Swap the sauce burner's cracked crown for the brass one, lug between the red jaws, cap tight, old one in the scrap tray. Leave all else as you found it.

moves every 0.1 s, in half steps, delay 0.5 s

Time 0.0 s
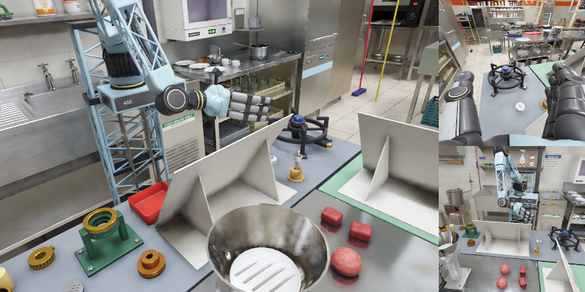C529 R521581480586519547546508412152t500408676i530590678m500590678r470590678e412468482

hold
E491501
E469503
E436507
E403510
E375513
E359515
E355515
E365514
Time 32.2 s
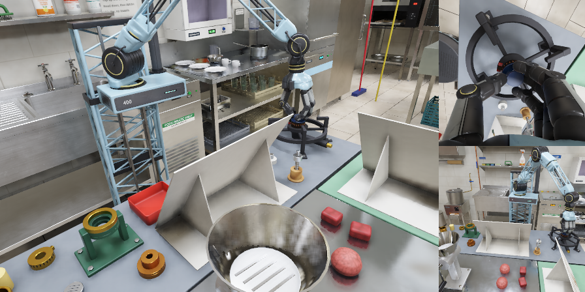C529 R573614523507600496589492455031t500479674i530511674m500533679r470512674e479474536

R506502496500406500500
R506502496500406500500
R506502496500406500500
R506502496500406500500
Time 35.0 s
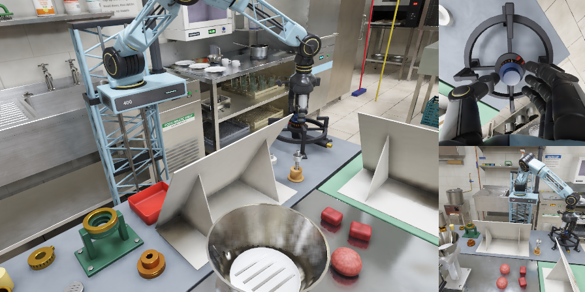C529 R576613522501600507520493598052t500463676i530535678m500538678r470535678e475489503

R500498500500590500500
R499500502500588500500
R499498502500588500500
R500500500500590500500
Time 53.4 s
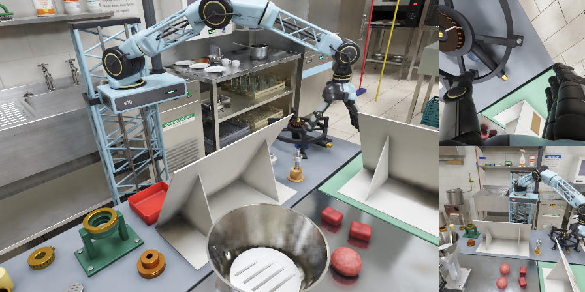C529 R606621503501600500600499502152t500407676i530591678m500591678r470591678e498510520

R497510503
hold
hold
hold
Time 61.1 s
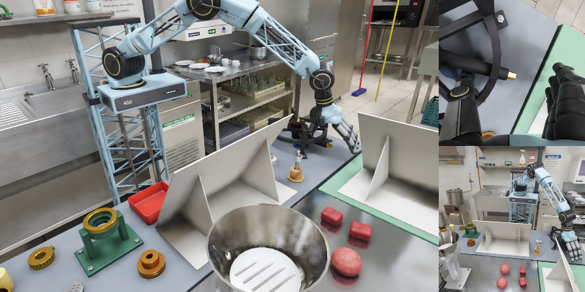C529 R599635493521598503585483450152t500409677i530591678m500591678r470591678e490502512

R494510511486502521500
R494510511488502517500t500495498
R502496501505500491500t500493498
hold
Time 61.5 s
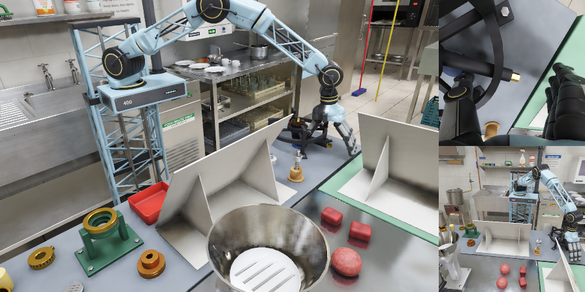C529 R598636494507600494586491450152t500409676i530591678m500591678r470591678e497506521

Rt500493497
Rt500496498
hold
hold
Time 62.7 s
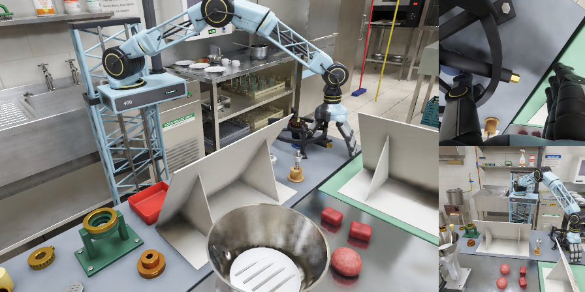C529 R599637494502600492587495452152t500404675i530591678m500591678r470591678e500510524

R494426498500500481500
R491424497499500478500
R485422495497502473500
R480422497496504471500
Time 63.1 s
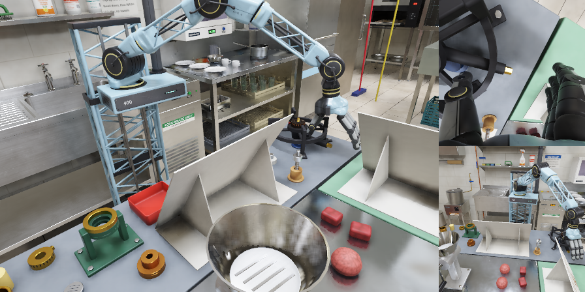C529 R600627492513599494586485451152t500405675i530591678m500591678r470591678e495503522

R472436496496506469500
R466452494497504467500
R453466494497504467500
R441472494497504467500
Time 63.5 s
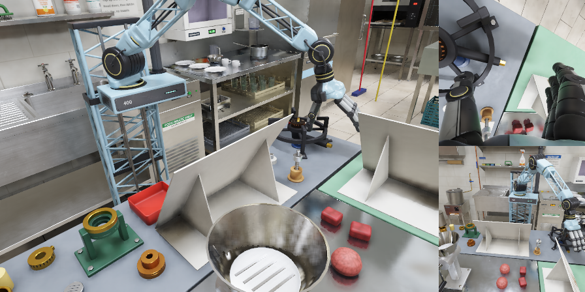C529 R600611491529595493582471451152t500407676i530591678m500591678r470591678e485488521

R438480501498502470500
R439490504497500471500
R442506507499500474500
R445520512500502477500
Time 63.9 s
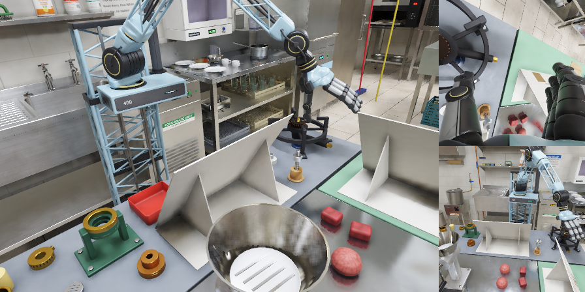C529 R594599490550586488571451449152t500407676i530591678m500591678r470591678e471472522

R455532512499502480500
R469536508497500484500
R483538505498500489500
R492536504499500491500
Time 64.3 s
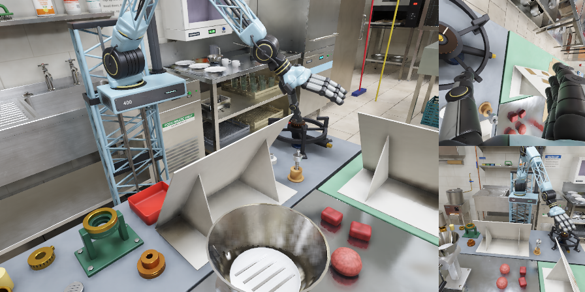C529 R581595490568572485557435450152t500407676i530591678m500591678r470591678e456462520

R500536506498498493500
R504536508500500494500
R502522505
R501508503500500500500
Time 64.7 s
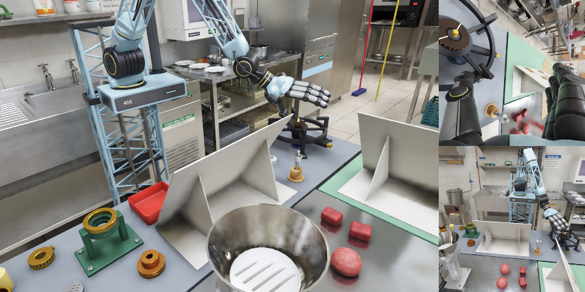C529 R573601492577561483547427450152t500407676i530591678m500591678r470591678e453463515

hold
hold
R506514496499500497500
R508528494499500496500
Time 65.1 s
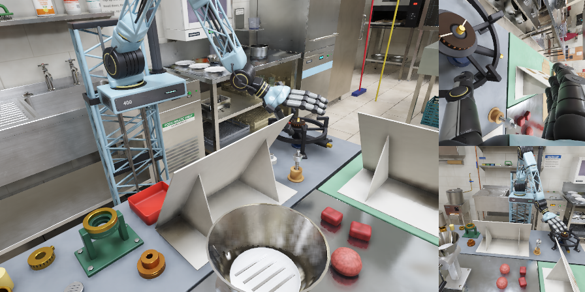C529 R573608493580557483543425450152t500407676i530591678m500591678r470591678e458468511

R512536496500500494500
R513532498499500491500
R515528501496500488500e533536486
R516526502495500485500e534538489
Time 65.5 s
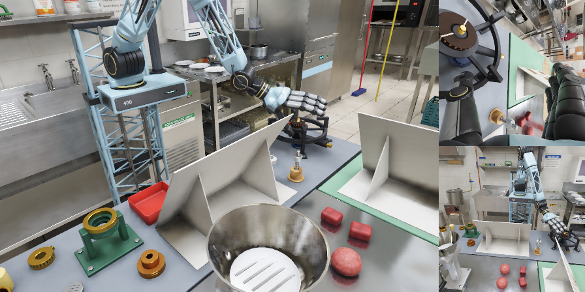C529 R573609493580557483543425451152t500407676i530591678m500591678r470591678e459469511

R515520505495500485500
R511516506497502486500
R507510505500500487500
R504508506501498490500
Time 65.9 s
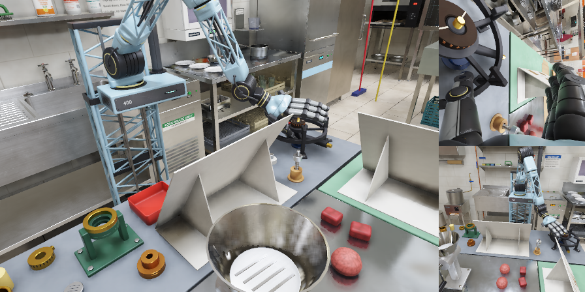C529 R576616492583553483539422451152t500407676i530591678m500591678r470591678e464475507

R502504505505496493500
R502502507
R501502504504498508500
R501504503507498517500
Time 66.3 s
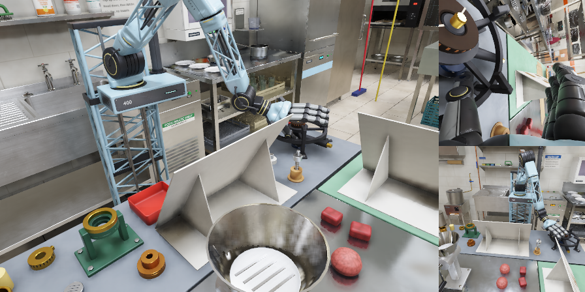C529 R579620494588544481531417454152t500407676i530591678m500591678r470591678e470483504

R501504503509498522500t500498499
R499506504508498524500
R496506505508498524500t500497498
R495506507508498524500
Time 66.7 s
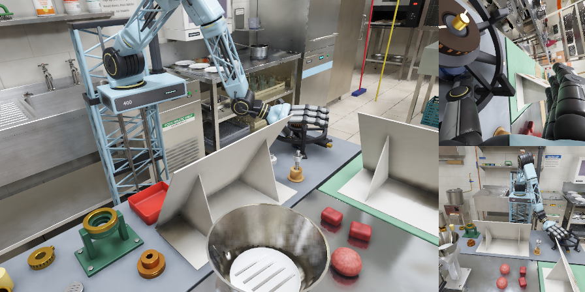C529 R579621494590541483529417453152t500408677i530591678m500591678r470591678e471486501

R493506508509500522500t500495497
R492506512508500520500t500494498
R491506514508500518500t500494498
R491506514507500515500t500494498
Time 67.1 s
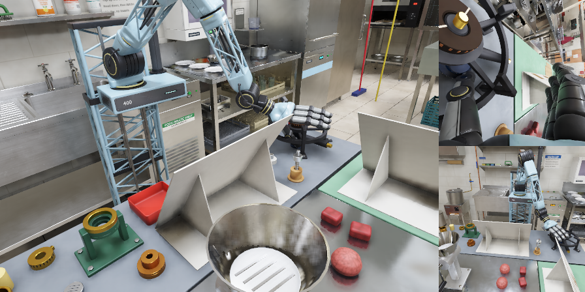C529 R579622494582555487542425450152t500410677i530591678m500591678r470591678e469482504

R492506512506500513500t500496498
R493506513505500510500
R497504509504500506500
R499500504503502503500t500499499
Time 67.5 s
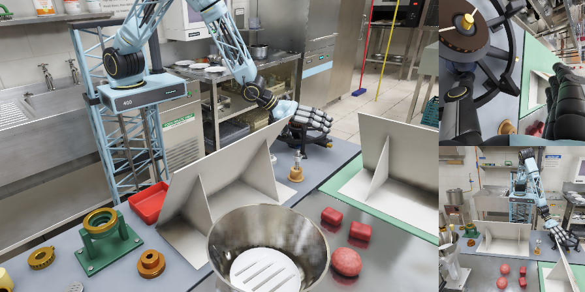C529 R578624495573567490553434448152t500409677i530591678m500591678r470591678e467478506

Rt500501500
hold
R500500500498500499500t500502501
R504498495492500506500t500503502
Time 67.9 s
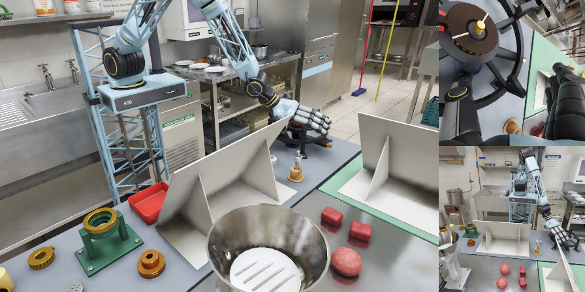C529 R576625498568573493559440446152t500404675i530591678m500591678r470591678e467477508

R508496490485502507500e531486562
R512492490485504499500e521492542
R511492487492502487500e506504502
R507492487496500475500e496514471
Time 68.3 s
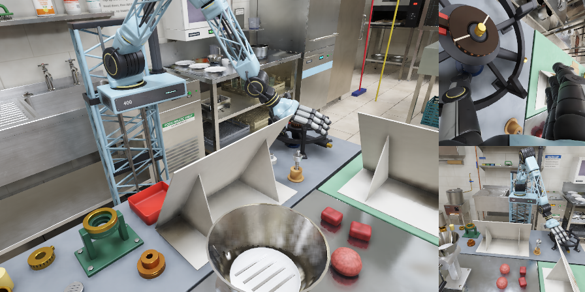C529 R576625498567574493559441445152t500404674i530591678m500591678r470591678e467477508

R506490494497500467500e490522452
R502488501498500459500e491536437
R496490505499498451500e497550431
R492490512497498450500e508558437
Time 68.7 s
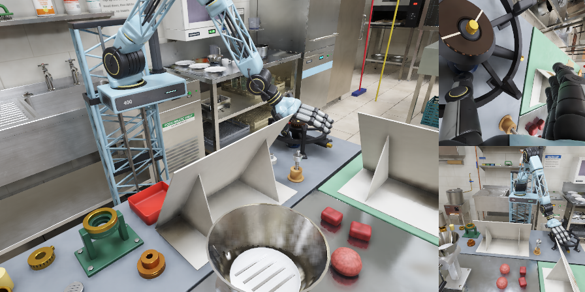C529 R578624496566573486559437450152t500406676i530591678m500591678r470591678e470475515

R491494520497498454500e517562447
R493498521500496464500e514558454
R496502516505494474500
R503506510513490488500
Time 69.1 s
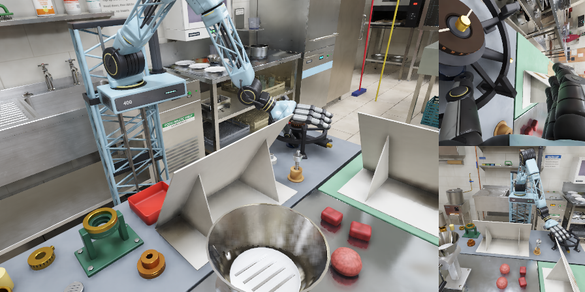C529 R579621495583554484541423451152t500407676i530591678m500591678r470591678e469480507

R509510503521486501500t500497498
R507512498522486510500
R506512496520488516500t500494497
R506510496515492522500t500492497
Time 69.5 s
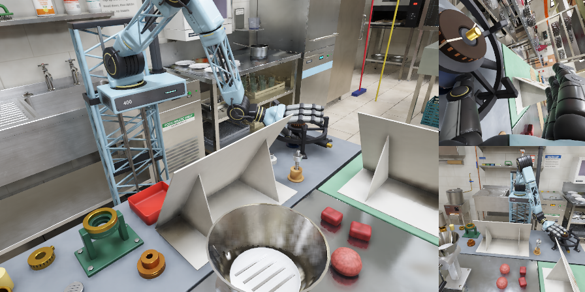C529 R578620498595529486519414453152t500409677i530591678m500591678r470591678e471491496

R505510491511494529500t500492496
R505508491507494534500t500493496
R505508491504496537500t500494497
R503506492497498537500
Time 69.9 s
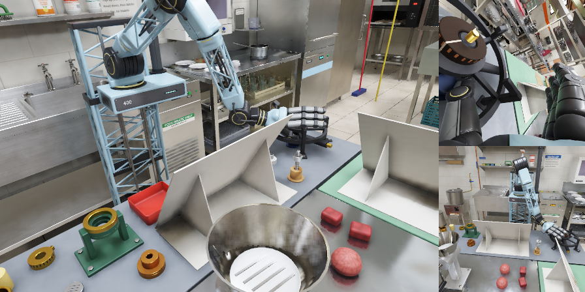C529 R580621498595531497524421443152t500412678i530591678m500591678r470591678e468494490

R502504494496498535500
R501502498496498522500
Rt500499499
R498500499499500504500t500501500
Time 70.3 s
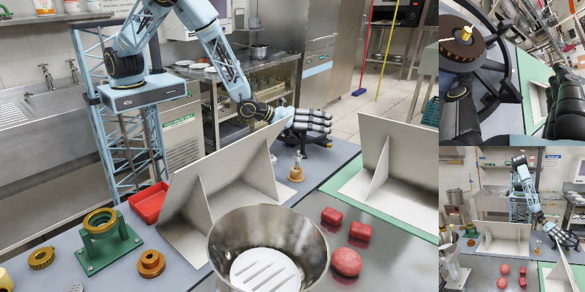C529 R581624497586550504542433439152t500407675i530591678m500591678r470591678e464490490

Rt500501501
R500498500500500500500t500502501
R502496501500498500500
R503486503497492501500t500502501
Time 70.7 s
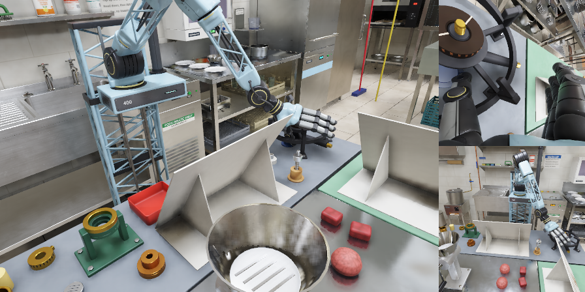C529 R581626496575566504555441441152t500404674i530591678m500591678r470591678e463485494

R506476508494484504500
R504478512495476507500
R500488517497472508500
R491494520499472504500
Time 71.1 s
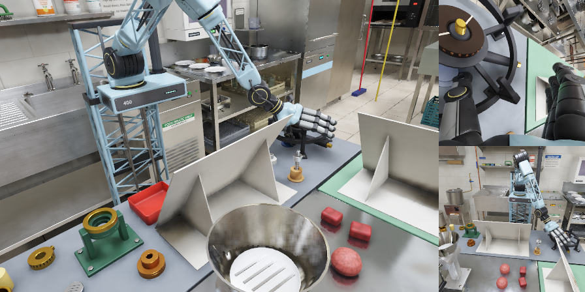C529 R581625496574567504556441441152t500406675i530591678m500591678r470591678e463484495

R486496527501474503500
R485498531504474501500
R487500525507476498500e430616394
R488502521512478496500e434626404
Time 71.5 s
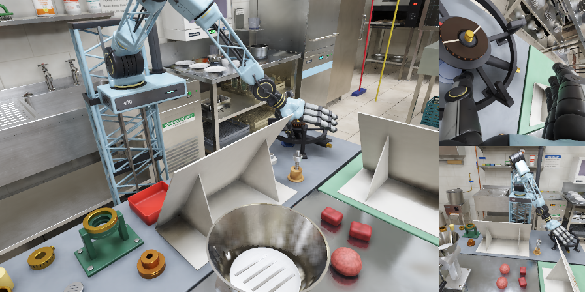C529 R582622498570570511565442452152t500407676i530591678m500591678r470591678e458485488

R488502521513478494500e442628420
R488504521513478492500e445634429
R489506519516480491500e451632442
R491510518518480492500e461634454
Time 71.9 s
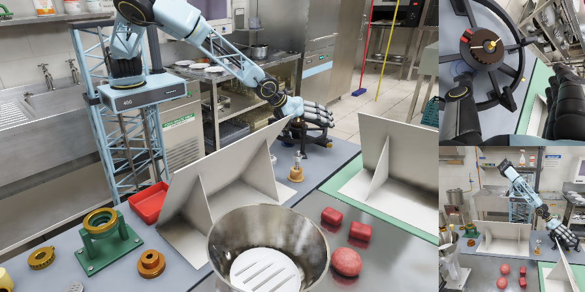C529 R579621505565572525575444465152t500407676i530591678m500591678r470591678e445499469

R496516524518478492500e477630469
R500520523516482491500e490614481
R503518516513490492500e489586490
R504512506506496494500e494554494
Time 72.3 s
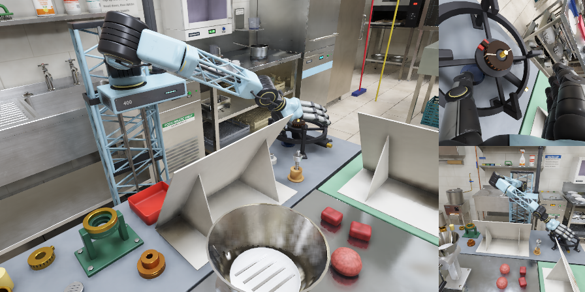C529 R577621509563566540577443473152t500407676i530591678m500591678r470591678e434524452

R506506502499500497500e502504501
R504502499489504500500t500501500e514456507
R504500501482508504500e524420515
R504494499476508506500
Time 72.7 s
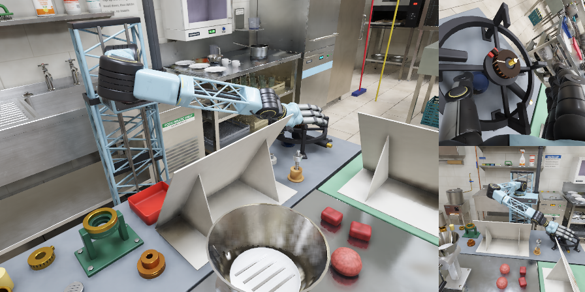C529 R576624514560557556577441477152t500407676i530591678m500591678r470591678e428548445

R502498501476508508500e540380536
R503498497476510508500e546376548
R502498494475510510500t500501501e552372561
R503498492475508510500
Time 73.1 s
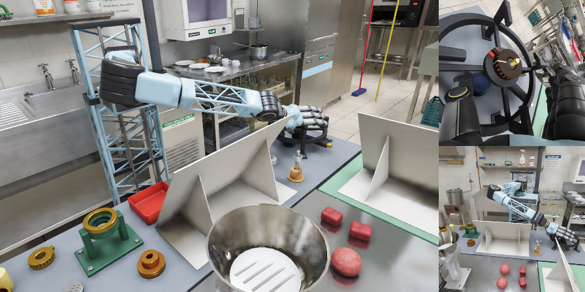C529 R577626515561558553577440478152t500407676i530591678m500591678r470591678e429551445

R503500492478506509500
R502498494485504505500
R499496502496502499500
R498498506506500494500
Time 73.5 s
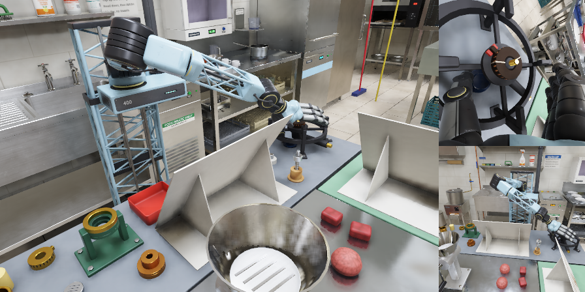C529 R577626513561570538579441482152t500407675i530591678m500591678r470591678e437527452

R500498506512498490500
R504496506517496489500
R506498502519496488500
R507498498517496489500e459592449
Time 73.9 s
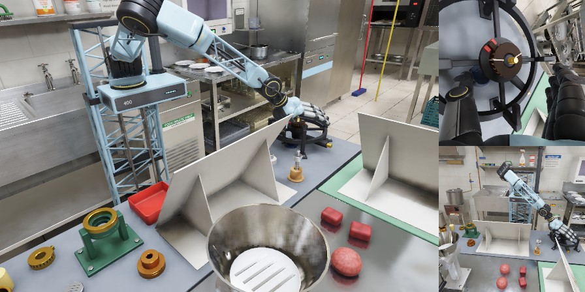C529 R578626512559577527581443486152t500407676i530591678m500591678r470591678e446506465

R505498498509498493500t500501500
hold
hold
hold
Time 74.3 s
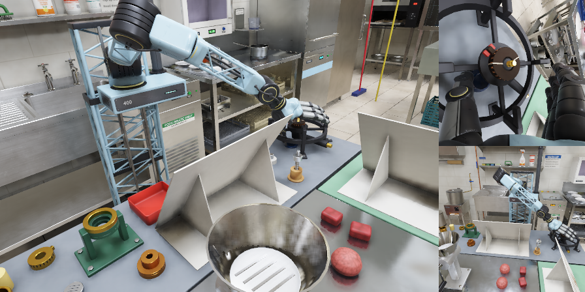C529 R578625514563570535577439482152t500407676i530591678m500591678r470591678e442515459

hold
R501500503508496494500
R501500503517494489500e462600463
R504500499519496488500
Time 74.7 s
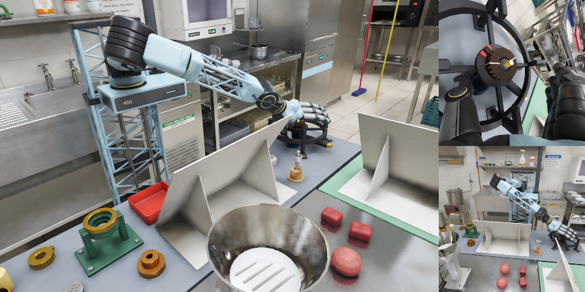C529 R579624514565565539575437479152t500408676i530591678m500591678r470591678e437526453

R509496503515498488500t500499500
R508498501507500492500
R503498497498502495500
R500496500490504499500
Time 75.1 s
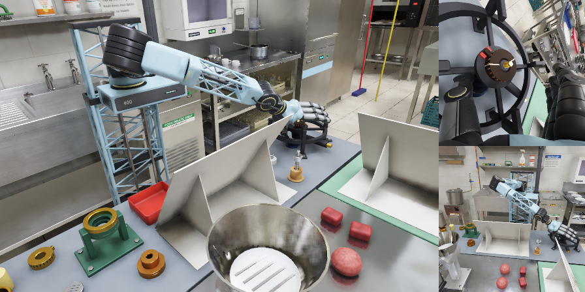C529 R579625515566562543574436478152t500408676i530591678m500591678r470591678e435531451

R498496499487504500500t500501500
R494498494486506503500
R490498488488506504500
R497496497
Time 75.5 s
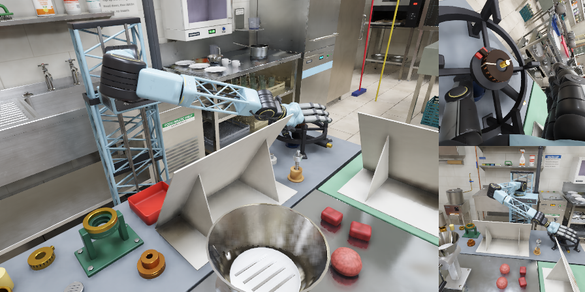C529 R581624514569553548570433474152t500406676i530591678m500591678r470591678e430548446

R505500504498500499500
R509498503499500497500
R508496501497502497500
R503498497494502500500
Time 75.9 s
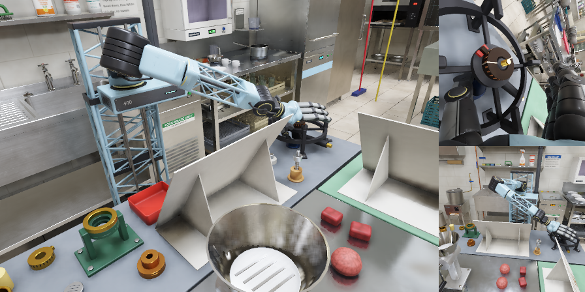C529 R580623513571558541569432477152t500407676i530591678m500591678r470591678e434532450

R500500494492502504500t500501501
R496500494489504507500
R493502495486504510500
R491500497484504509500
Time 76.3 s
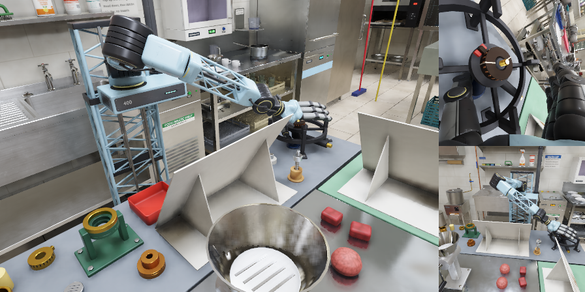C529 R581623513572558539569431477152t500407675i530591678m500591678r470591678e436526452

R489500494487504508500
R491498495492502506500
hold
hold
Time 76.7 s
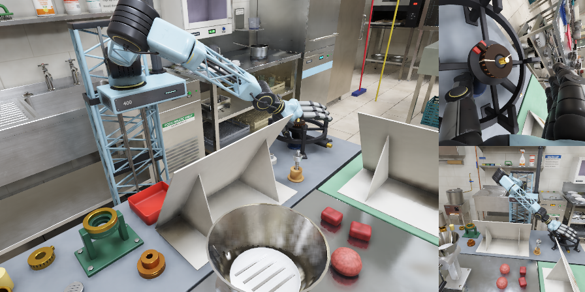C529 R581623512571563533570432480152t500407676i530591678m500591678r470591678e441516458

hold
R500494500496506505500
R501486496492514510500
R503478497490518509500
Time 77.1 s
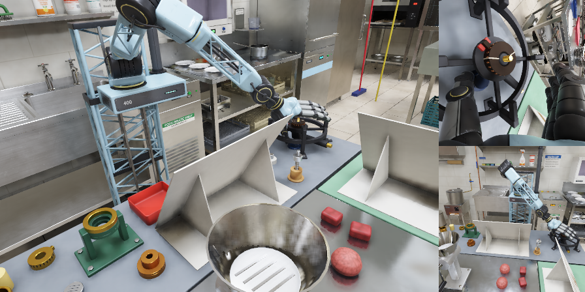C529 R579623511568568527573433484152t500408676i530591678m500591678r470591678e447501469

R497478490490524503500e551406624
R492478482492528493500
R488478479490530481500e541436610
R488478474489532471500e532462582
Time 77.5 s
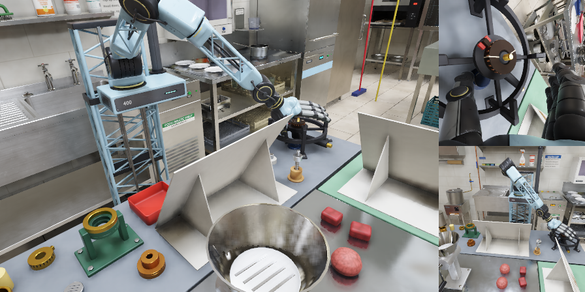C529 R579623510567570524574435483152t500408676i530591678m500591678r470591678e448498472

R486482467489534466500e529486549
R484486469490532462500e529510521
R486496474493528459500
R491508478500520458500
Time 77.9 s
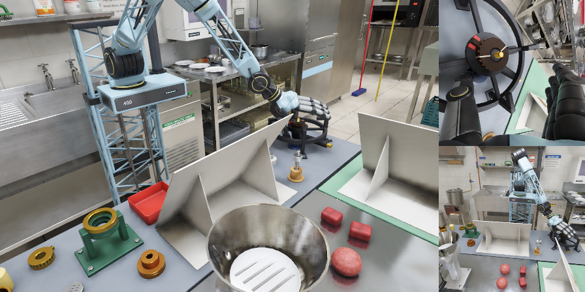C529 R578618508571570508569433474152t500408676i530591678m500591678r470591678e458479495

R497516484505512462500
R505520491508504471500
R513518498507498479500
R515518501508496484500t500499499
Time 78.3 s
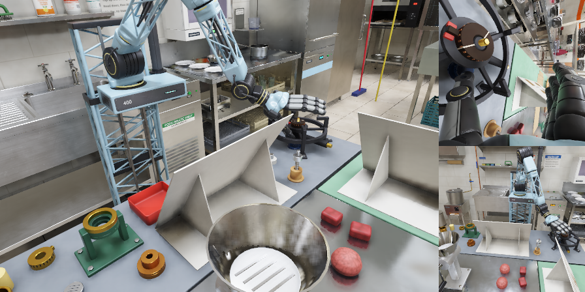C529 R575614501586550486543417465152t500408676i530591678m500591678r470591678e463476505

R512516502506494489500
R505512504505494498500t500496498
R499508504506492502500t500494497
R498508506509490503500t500493497
